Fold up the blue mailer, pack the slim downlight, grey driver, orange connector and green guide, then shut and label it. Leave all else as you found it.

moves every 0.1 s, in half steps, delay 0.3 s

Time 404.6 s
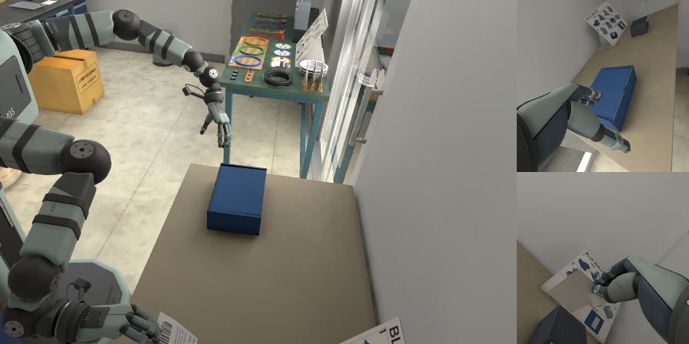C539 R474652327574567495567425496000t513534604i518543605m504544605r490538601e429606386 L480660488477594475428500569081t512510603i518412604m503410605r489410602e408587527

R521498604500500500500
R520498606500502500500
R522498607
R525498606
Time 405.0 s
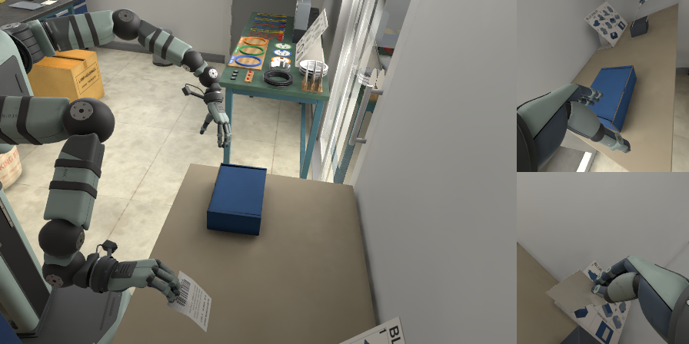C539 R478652346574567494566425495000t513534604i518543605m504544605r490538601e429593394 L479660488477594475428500569081t512510603i518412604m503410605r489410602e408587527

R526500609
R526498612502500501500
R527498610
R528496608 L498502499501500498500
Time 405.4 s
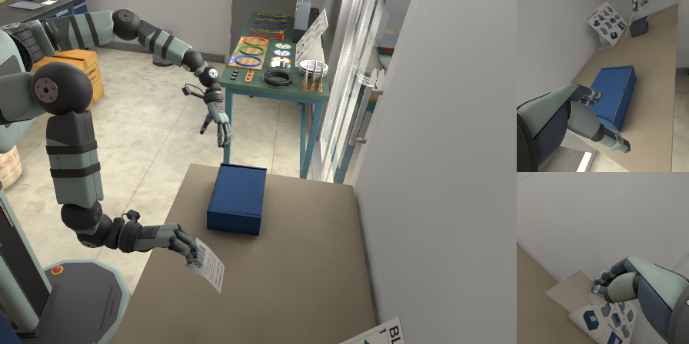C539 R483652369574566493566425494000t513534604i518542605m504544605r490538601e426573385 L479660488477594475428500569081t512510603i518412604m503410605r489410602e408587527

R527500607500500500500 L504520498507500492500
R523500605 L511538497514500487500
R521502604500502500500 L514548496518500485500
R520502606t501508498i499493497r500501500 L515550497516500484500
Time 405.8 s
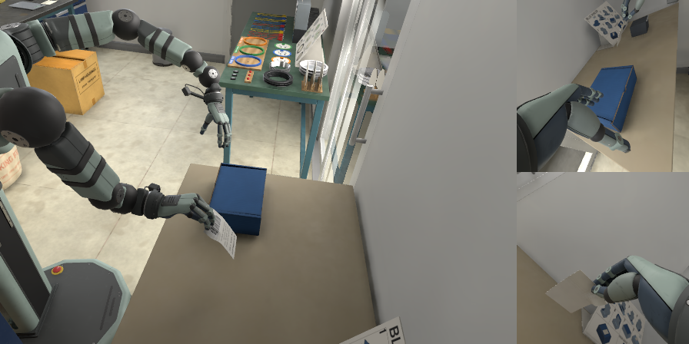C539 R490652392574567493566425494000t513534604i518542605m504544605r490538601e423574364 L480660488478595476428501569081t512510603i518412604m503410605r489410602e408587527

R520502606 L515550495516500484500
R522500607503500499500 L514546496516500484500
R520502606 L506534497511500488500
R517504604 L501522498
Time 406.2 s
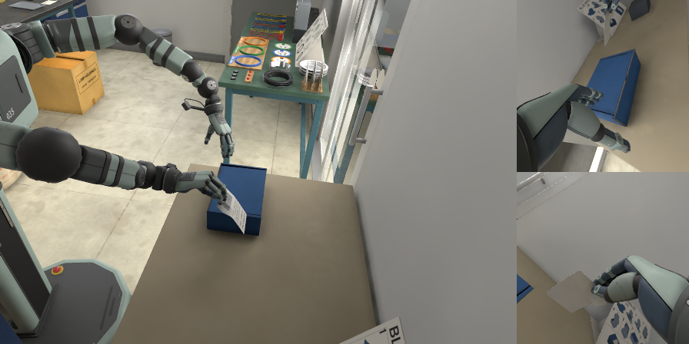C539 R495652413574567491566426493000t513534604i517542605m504544605r490538601e426590362 L484671488488598487428500569081t512510603i518412604m503410605r489410602e410590524

R515504591500500500500 L498514499
R513502574500502500500 L498512499
R514502565 L497512498
R510502559e493534561 L497510498
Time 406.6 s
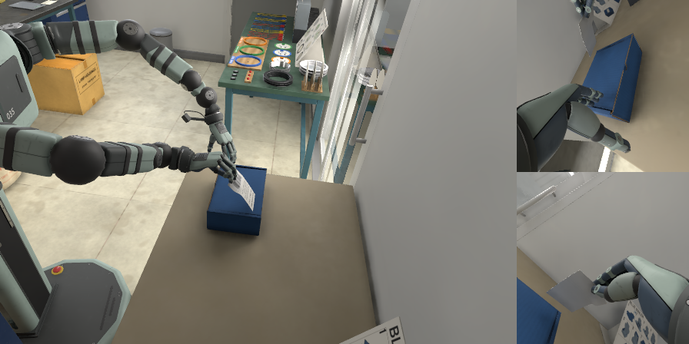C539 R500653435574567491566426492000t513534604i517542605m504544605r490539601e429603376 L486678487494600494428500569081t512510603i518412604m503410605r489410602e411593522

R505500540e493522540 L497506498
hold
hold
hold
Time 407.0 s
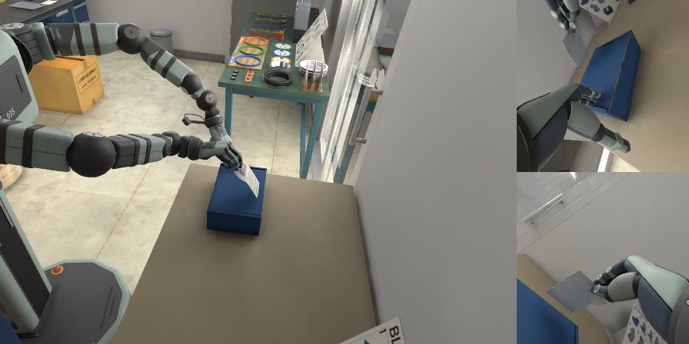C539 R503654449574567490567426492000t513534604i517542605m504544605r490539601e428609389 L486681487495600493428501569081t512510603i518412604m503410605r489410602e412595521

hold
hold
R499498497
hold
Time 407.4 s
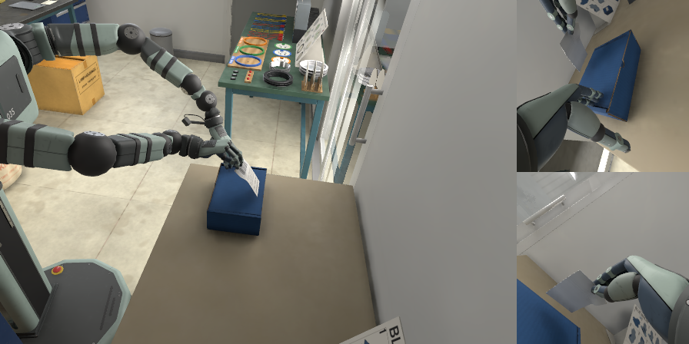C539 R503654450574567491566426492000t513534604i517542605m504544605r490539601e428610391 L486681487495600493428501569081t512510603i518412604m503410605r489410602e412596521

R498498496
hold
hold
R495514497 L497500498
R492528498 L497502498
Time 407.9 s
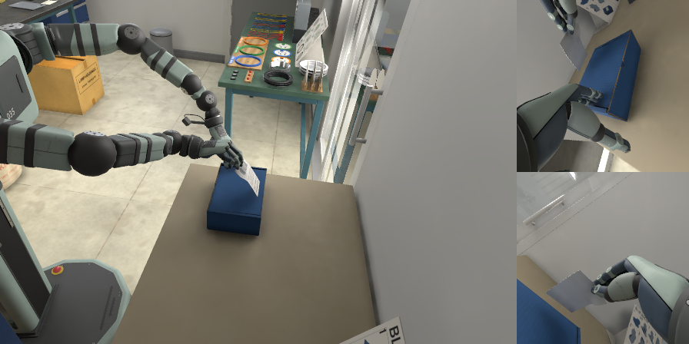C539 R503654449574567491566426492000t513534604i517542605m504544605r490539601e428610390 L486681487495600493428501569081t512510603i518412604m503410605r489410602e412596521

R491532500
R494526499
R494522499 Lm501500500
R492518498
